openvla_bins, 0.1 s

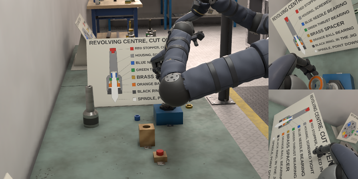R 206 -199 1765, 3 95 31, -87 -13 47, 96, tips 15 -12 123, 24 105 124, 6 106 125, -10 40 66, -22 39 60. L 119 -35 1557, 3 95 31, 56 24 -79, 35, tips 15 -18 125, 23 -69 126, 6 -68 125, -10 -43 56, -22 -42 51. Base. Camera 609, -3 -95 -31

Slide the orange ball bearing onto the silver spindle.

128 128 128 128 128 128 255 128 128 128 128 128 128 128 128 128 128 128 128 128 128 128 128 128 128 128 129 128 55 128 128 128 128 128 128 128 128 128 128 128 128 128 128 128 128 128 128
